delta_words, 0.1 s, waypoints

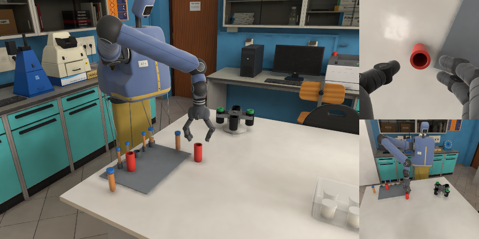R 85 628 1288, 0 100 0, -96 0 26, 66, tips 0 -45 176, 15 44 178, -15 43 178. Base. Camera 1666, -1 38 93, 100 2 0

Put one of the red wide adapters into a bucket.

R down 18 near 1 open 1t500500500i500500500m500500500 B500501500
